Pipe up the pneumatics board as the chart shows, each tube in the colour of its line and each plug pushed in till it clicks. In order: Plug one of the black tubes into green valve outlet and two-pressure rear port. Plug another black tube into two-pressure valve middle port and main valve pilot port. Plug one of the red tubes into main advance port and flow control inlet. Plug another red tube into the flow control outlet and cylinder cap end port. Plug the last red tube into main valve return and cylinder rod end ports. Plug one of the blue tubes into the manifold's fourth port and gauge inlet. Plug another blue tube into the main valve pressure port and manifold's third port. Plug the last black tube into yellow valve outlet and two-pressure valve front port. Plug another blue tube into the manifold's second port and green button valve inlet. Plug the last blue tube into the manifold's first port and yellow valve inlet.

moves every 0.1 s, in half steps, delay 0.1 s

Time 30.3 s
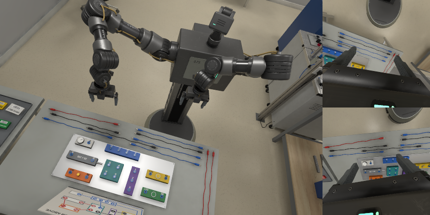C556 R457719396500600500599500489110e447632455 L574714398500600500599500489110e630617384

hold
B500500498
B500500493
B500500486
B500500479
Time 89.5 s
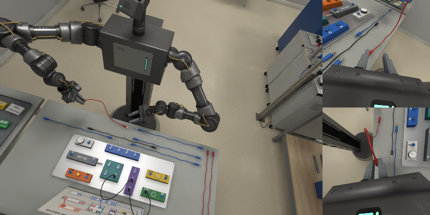C556 R427741409548588504498505400012e345663442 L490774404415550486484500599039e607731384

R607442478497496465500
R605440474497496465500e518508460
R601440477499496464500e522508459
R592436478499498464500
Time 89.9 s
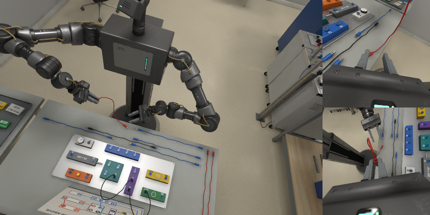C556 R451727403569572505503503400012e351664432 L490775404415550486484500599039e607731384

R578432481498498467500
R558430485497498472500
R540430491498498477500
R524436495500498483500
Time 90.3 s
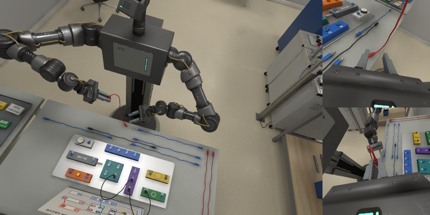C556 R466713400583556505506501400012e353666428 L490774404415550486484500599039e607731384

R512442496500500490500
R504450499499500496500e499476508
R501454502e500470510
R501456502
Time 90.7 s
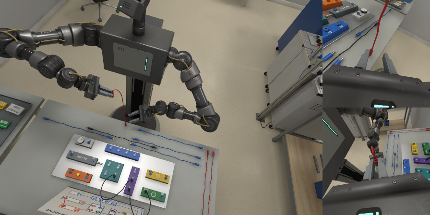C556 R468702400586551506506500400012e353661429 L490775404415550486484500599039e607731384

R502460499
R500470500
R500478500
hold
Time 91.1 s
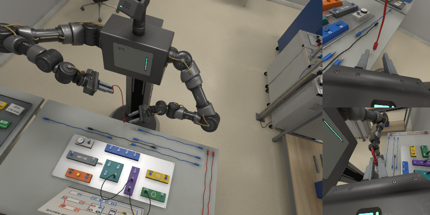C556 R468694400586551506506500400012e353658430 L490775404415550486484500599039e607731384

R500496500
hold
hold
hold
